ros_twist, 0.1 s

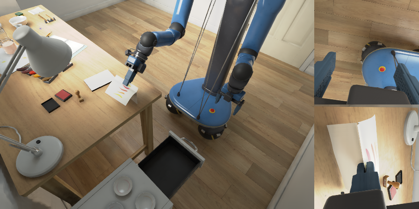R 702 -74 329, 75 9 -65, 65 8 76, 2. L 385 308 217, 0 0 -100, 0 -100 0, 94. Camera 1037 473 924, -45 -46 -77, -71 70 0

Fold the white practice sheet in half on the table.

right_twist: {linear: {x: -0.051, y: 0.002, z: -0.099}, angular: {x: 0.08, y: -0.31, z: 0.02}}
right_gripper: {position: 0.005}
left_twist: {linear: {x: 0.000, y: 0.000, z: 0.000}, angular: {x: 0.00, y: 0.00, z: 0.00}}
left_gripper: {position: 0.094}
